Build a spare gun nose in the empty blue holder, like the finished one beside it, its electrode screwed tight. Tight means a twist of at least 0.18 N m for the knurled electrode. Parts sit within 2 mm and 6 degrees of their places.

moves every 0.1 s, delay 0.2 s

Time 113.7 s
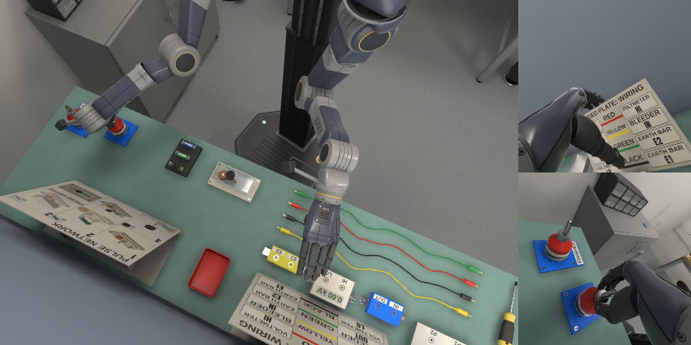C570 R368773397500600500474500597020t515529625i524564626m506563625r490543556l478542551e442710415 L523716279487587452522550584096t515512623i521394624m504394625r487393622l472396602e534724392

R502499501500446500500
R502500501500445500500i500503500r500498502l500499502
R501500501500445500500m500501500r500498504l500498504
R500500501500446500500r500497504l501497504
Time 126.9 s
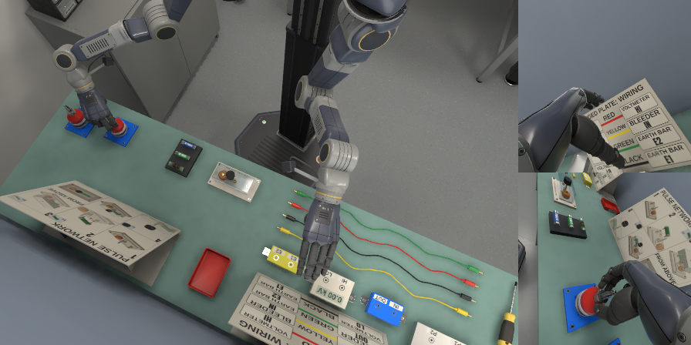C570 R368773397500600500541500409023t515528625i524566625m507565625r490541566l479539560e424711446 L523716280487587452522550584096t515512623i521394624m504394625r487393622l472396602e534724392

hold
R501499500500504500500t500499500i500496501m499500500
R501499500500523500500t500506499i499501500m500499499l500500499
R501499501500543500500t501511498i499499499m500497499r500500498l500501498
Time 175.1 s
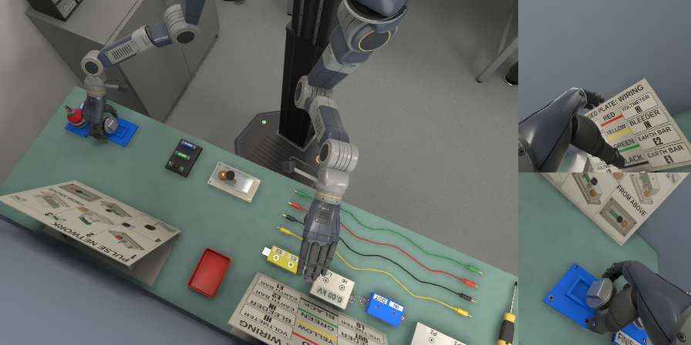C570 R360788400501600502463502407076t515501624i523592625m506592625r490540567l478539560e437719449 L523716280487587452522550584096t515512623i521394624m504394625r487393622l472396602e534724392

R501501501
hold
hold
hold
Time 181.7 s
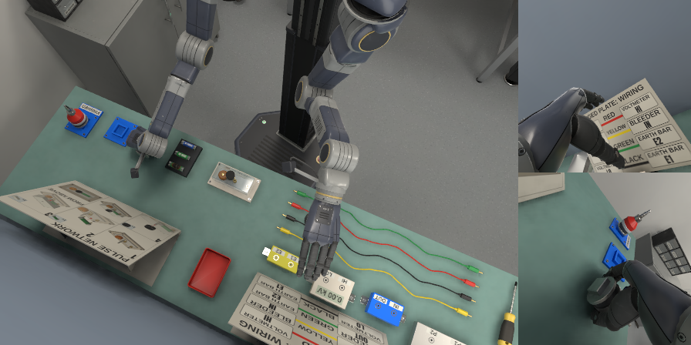C570 R395792379509598518411500545043t516514624i524571625m506572625r490543556l476542551e449718425 L523716279487587452522550584096t515512623i521394624m504394625r487393622l472396602e534724392

hold
R501500500
Rt500517498i499496499m500496498r500499502l502499502
Rt500499501i500511501m500510500r500497506l501499504
R500500501t499487500i500521500m500520500r500498506l502497506
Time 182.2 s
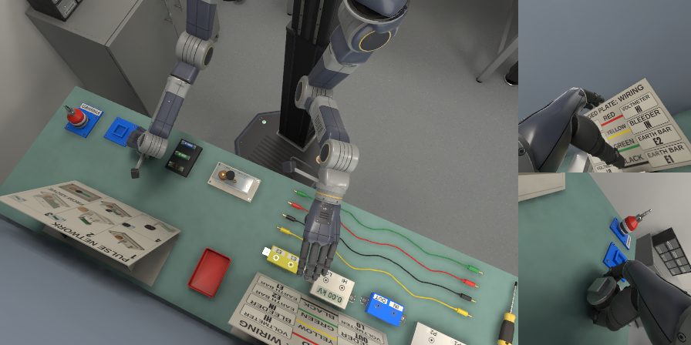C570 R395792379508598518411499545042t516515624i524572625m506573625r490543556l477542551e449718425 L523716279487587452522550584096t515512623i521394624m504394625r487393622l472396602e534724392

Rt499485500i500521500m500519500r500499506l502499505
Ri500515499r500499506l502499504
Ri500505500l501500503
Ri500501500
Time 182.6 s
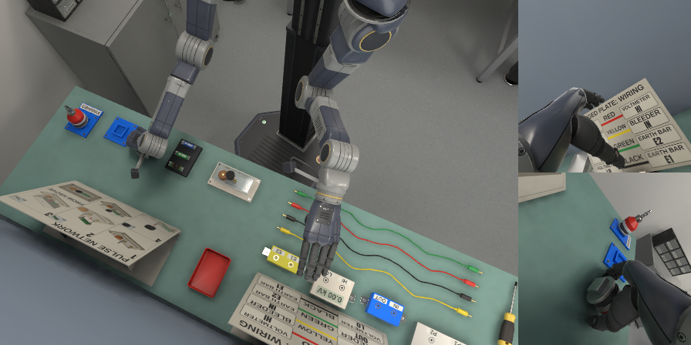C570 R395792378509598518410499545076t515502625i524593625m506592626r490541563l478540557e449718425 L523716279487587452522550584096t515512623i521394624m504394625r487393622l472396602e534724392

Ri500499500
hold
Ri500499500
hold
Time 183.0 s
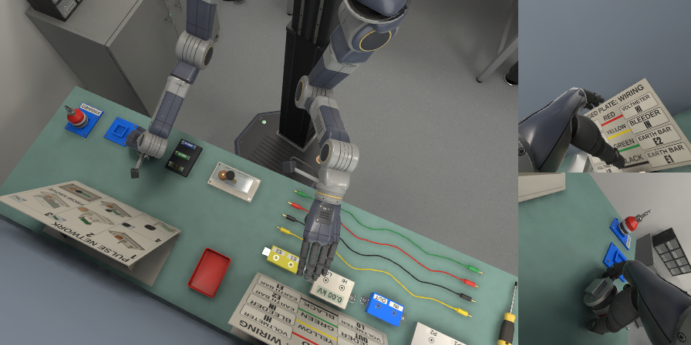C570 R395792379509598518411500545078t515500624i524594625m506593626r490540566l478539559e449718425 L523716279487587452522550584096t515512623i521394624m504394625r487393622l472396602e534724392

hold
R501498501
R501494501
R500488501
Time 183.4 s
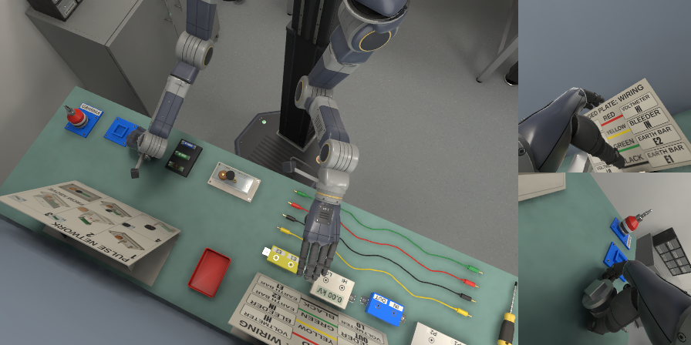C570 R395792379509598518411500545078t515500624i524593625m506593626r490540566l478539559e449718425 L523716279487587452522550584096t515512623i521394624m504394625r487393622l472396602e534724392

R500483501
R501477501
R501473501
R500473501
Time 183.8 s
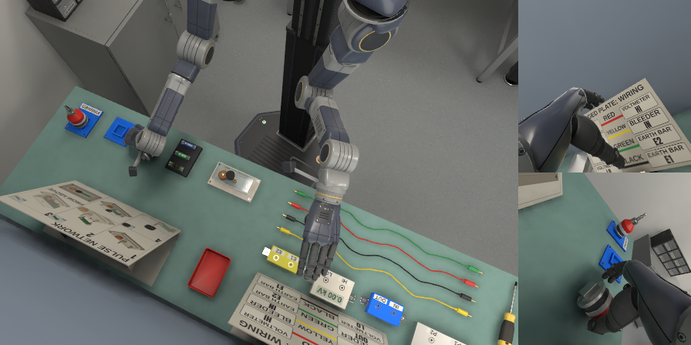C570 R395785379509598518410500545078t515500624i524593625m506593626r490540566l479539560e449719427 L523716279487587452522550584096t515512623i521394624m504394625r487393622l472396602e534724392

R501477501
R501487501
hold
R500499501
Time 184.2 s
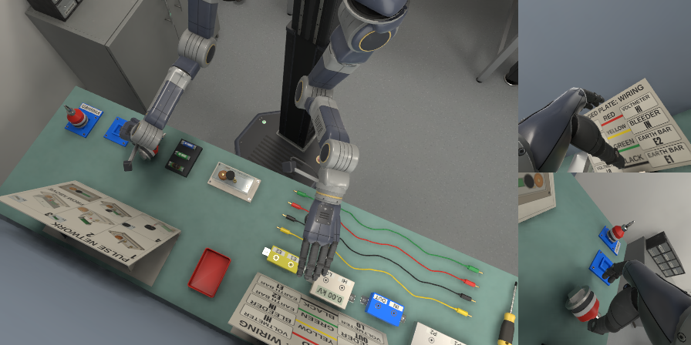C570 R395776379509598518411500545078t515500624i524593625m506593626r490540566l479539560e450720429 L523716279487587452522550584096t515512623i521394624m504394625r487393622l472396602e534724392

hold
R500499500500499500500t500501500
R501499500500496500500t500506501i500497501m500498500r500500499l500500499
R501498501500493500500t500501500i500499500m500500499r500501500l500499500
R501497501501488500500m500499500
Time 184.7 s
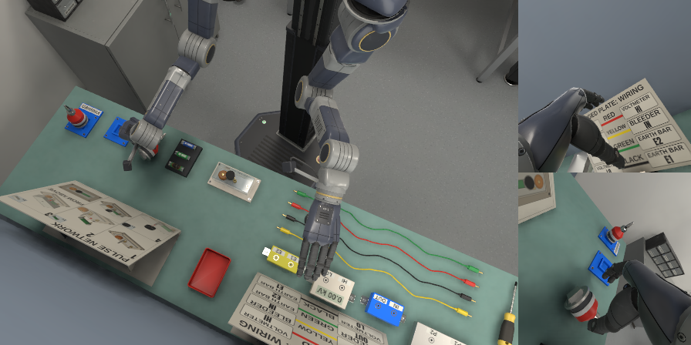C570 R395776378508598519409500542076t515502625i524593626m506593626r490540566l479539559e450720429 L523716279487587452522550584096t515512623i521394624m504394625r487393622l472396602e534724392

R501496501502484500500l500500501
R502496501502482500500
R502496501502481500500r500499500e503505515
R502496501502481500500
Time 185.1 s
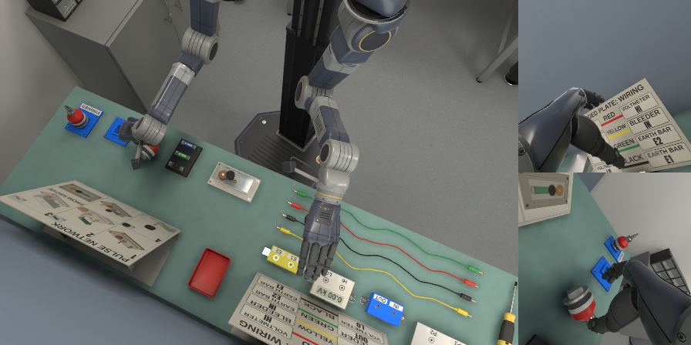C570 R395774379504597522402499521076t515501624i524592625m506592625r490541566l478539560e452722434 L523716279487587452522550584096t515512623i521394624m504394625r487393622l472396602e534724392

R502497501502482500500
R503497501502482500500
R503497502502481501500
R503497502502481501500
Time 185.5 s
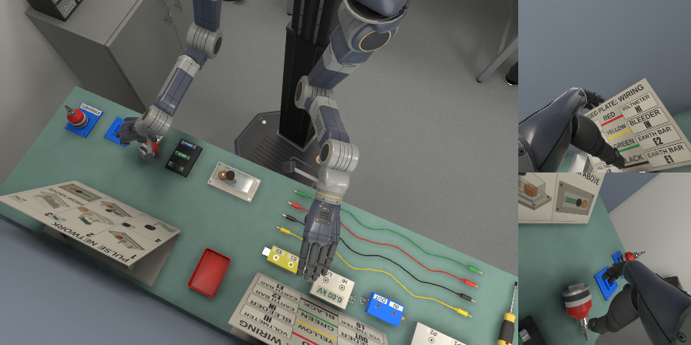C570 R396773379498597525400499497076t515501624i524592625m506592625r490540566l478539560e454724439 L523716279487587452522550584096t515512623i521394624m504394625r487393622l472396602e534724392

R503497502502482501500
R504497501502482501500
R504498502502481501500
R503498502501481501500
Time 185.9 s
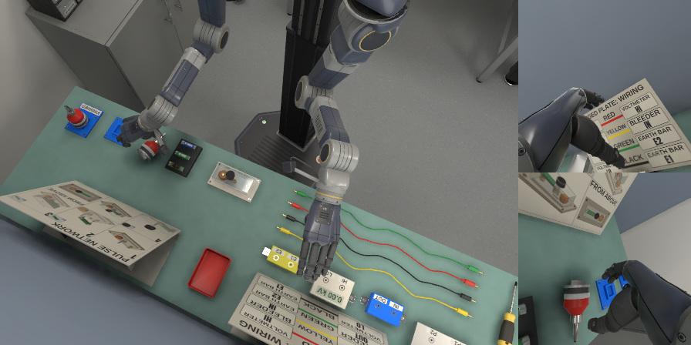C570 R397772379488596527406498466076t515501624i524592625m506592625r490540566l478539560e460726447 L523716279487587452522550584096t515512623i521394624m504394625r487393622l472396602e534724392

R503498503501482501500
R504498503502482502500
R504499502502481502500
R503499503501481502500
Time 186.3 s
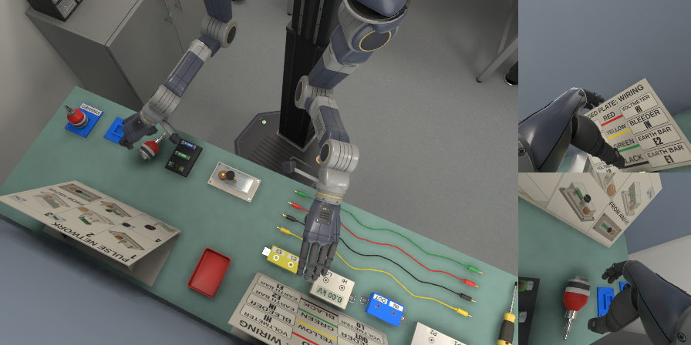C570 R398771380479595525420498440076t515501624i524592625m506592625r490540566l478539560e466726453 L523716279487587452522550584096t515512623i521394624m504394625r487393622l472396602e534724392

R503499503501482501500
R504499503501482502500
R504500503501481502500
R504500503501481502500
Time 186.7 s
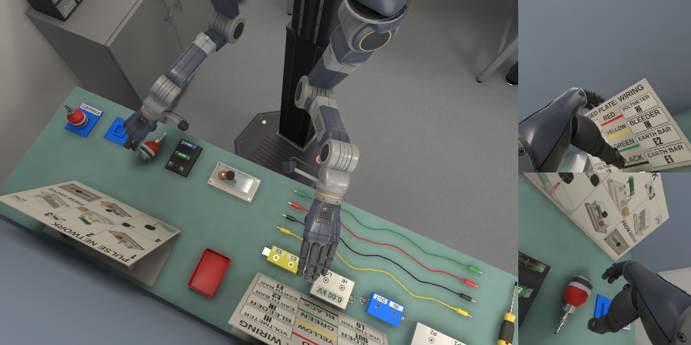C570 R399771381470593520440498420076t515501624i524592625m506592625r490540566l478539560e471726457 L523716279487587452522550584096t515512623i521394624m504394625r487393622l472396602e534724391

R503500503501482502500
R503500504500482502500
R503501504500481502500
R503501503500481502500
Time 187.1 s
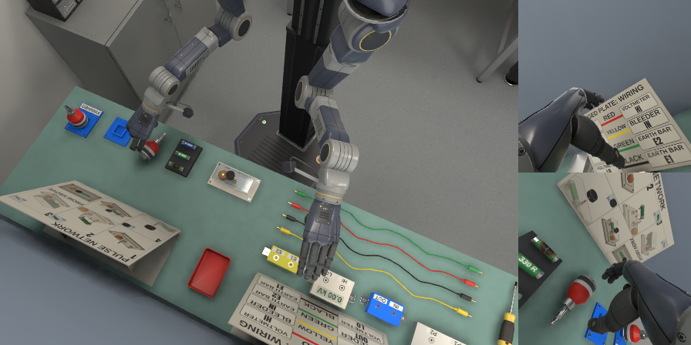C570 R400771381463592512464497407076t515501624i524592625m506592625r490540566l478539560e476726459 L523716279487587452522550584096t515512623i521394624m504394625r487393622l472396602e534724391

R503501503500481502500
R503501504500481503500
R503502504500481503500
R503503503500481502500
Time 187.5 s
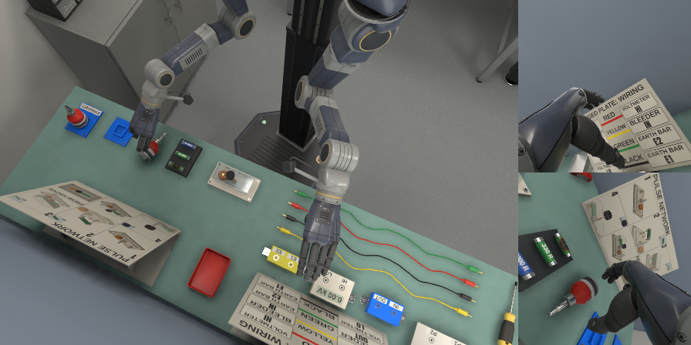C570 R400771382459591502488497401076t515501624i524592625m506592625r490540566l478539560e478726460 L523716279487587452522550584096t515512623i521394624m504394625r487393622l472396602e534724391

R502502503500481502500
R502503503500481502500
R502503503499481502500
R501503504499482502500
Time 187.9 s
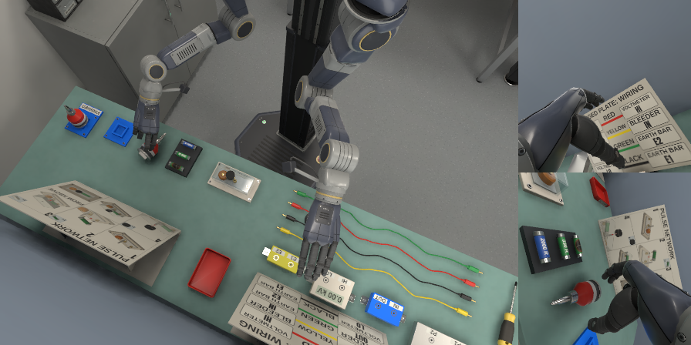C570 R402773383457589488520497402076t515501624i524592625m506592625r490540566l478539560e477726459 L523716279487587452522550584096t515512623i521394624m504394625r487393622l472396602e534724391

R501504504499482502500
R502504503499481502500
R501504503499481502500
R500505502499481502500
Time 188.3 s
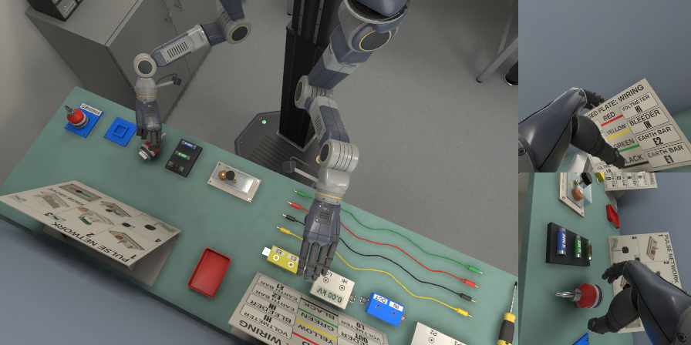C570 R402775383459588475547496412076t515501624i524592625m506592625r490540566l478539560e474726456 L523716279487587452522550584096t515512623i521394624m504394625r487393622l472396602e534724391

R500505502499482502500
R500505503499483502500
R501505502499484501500
R500504501499487500500
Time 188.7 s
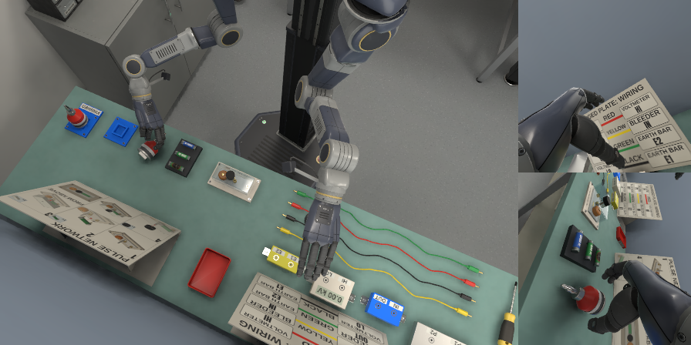C570 R402776383464586464567496426076t515501624i524592625m506592625r490540566l478539560e469727453 L523716279487587452522550584096t515512623i521394624m504394625r487393622l472396602e534724391

R500503501499490500500
R500501502500494501500
R501500501
R501499500500500500500
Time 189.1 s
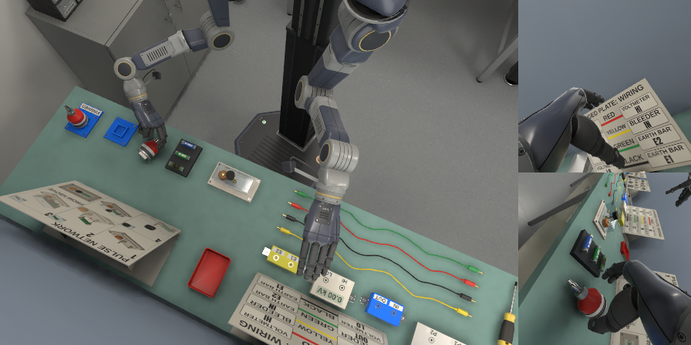C570 R402778384471585456580496440076t515501624i524592625m506592625r490540566l478539560e462726450 L523716279487587452522550584096t515512623i521394624m504394625r487393622l472396602e534724392

hold
hold
L501501501
Re499504502 L501504501e499504500
Re500508502 L501507501e498508499
